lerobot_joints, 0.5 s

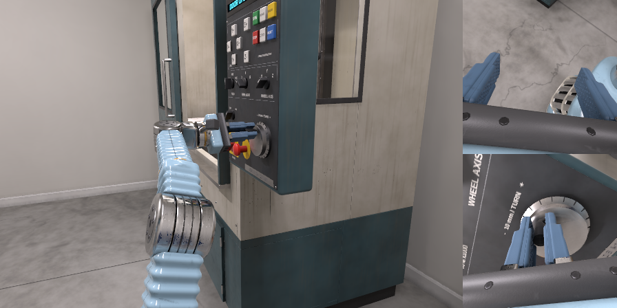R joints -14 14 -16 64 74 -85 134, 480 -553 1101, 0 -100 0, -57 0 -82, 16. L joints -2 -16 -13 89 25 87 108, 376 283 965, 40 -66 -64, -86 -51 -1, 94. Torso joints 255. Camera -277 -219 1227, 92 -34 -22, -35 -94 -2
{"right_j1.pos": -14.2, "right_j2.pos": 14.0, "right_j3.pos": -15.9, "right_j4.pos": 64.4, "right_j5.pos": 74.3, "right_j6.pos": -85.4, "right_j7.pos": 134.4, "right_grip.pos": 17, "left_j1.pos": -2.0, "left_j2.pos": -16.0, "left_j3.pos": -13.1, "left_j4.pos": 88.7, "left_j5.pos": 24.7, "left_j6.pos": 86.7, "left_j7.pos": 107.6, "left_grip.pos": 100, "t1.pos": 255.0}

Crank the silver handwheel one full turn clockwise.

{"right_j1.pos": -14.5, "right_j2.pos": 9.3, "right_j3.pos": -16.0, "right_j4.pos": 76.1, "right_j5.pos": 72.7, "right_j6.pos": -87.3, "right_j7.pos": 140.9, "right_grip.pos": 14, "left_j1.pos": -2.1, "left_j2.pos": -15.9, "left_j3.pos": -13.0, "left_j4.pos": 88.6, "left_j5.pos": 24.7, "left_j6.pos": 86.7, "left_j7.pos": 107.6, "left_grip.pos": 100, "t1.pos": 254.6}
